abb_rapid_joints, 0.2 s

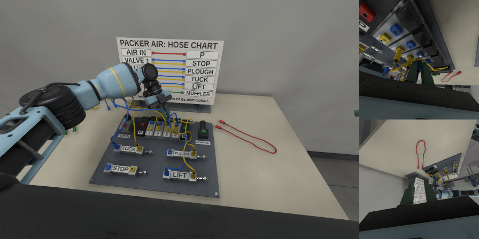R joints 103 84 -71 75 134 -88 -77, 464 -519 252, 26 70 -67, -94 34 0, 25. L joints 104 22 -89 59 119 -89 -100, 545 102 89, -41 -40 -82, 70 -71 -1, 12. Torso joints 435. Base. Head 5 50. Camera 175 7 521, 64 6 -76, 9 -100 0
T_ROB_R: MoveAbsJ [103.5,84.5,-71.2,74.7,133.8,-88.2,-77.2], vmax, fine, tool0;
T_ROB_R: g_MoveTo 25.1;
T_ROB_L: MoveAbsJ [104.3,21.9,-89.4,59.1,118.7,-89.1,-100.0], vmax, fine, tool0;
T_ROB_L: g_MoveTo 12.5;
Set_torso [434.8];
Set_base [0.0,0.0,0.0];
Set_head [5.4,49.9];

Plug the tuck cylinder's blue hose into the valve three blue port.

T_ROB_L: MoveAbsJ [103.7,21.4,-89.4,58.1,118.6,-89.2,-100.5], vmax, fine, tool0;
T_ROB_L: g_MoveTo 0.0;
Set_base [-0.1,-0.1,0.0];
